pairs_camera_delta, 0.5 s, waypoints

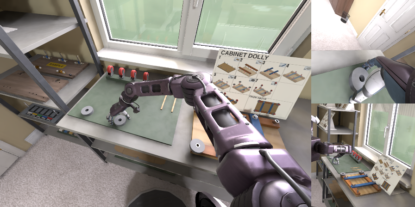R -181 85 638, 0 66 75, -96 20 -17, 76, tips 12 -5 105, 20 84 106, 5 83 105, -9 34 55, -18 33 50. Base. Head -15 49. Camera 560, 0 -66 -75

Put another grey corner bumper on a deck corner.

position x=+0 y=+0 z=+0 rotation rx=+0.0 ry=+0.5 rz=+0.3 grip=-10 thumb thumb_x=+0 thumb_y=+5 thumb_z=+0 index index_x=+0 index_y=-5 index_z=+0 middle middle_x=+0 middle_y=-5 middle_z=+0 ring ring_x=+0 ring_y=+0 ring_z=+0 little little_x=+1 little_y=+0 little_z=-1 | base forward=+0 left=+0 turn_left=-0.1 | head pan=+0.1 tilt=+0.0
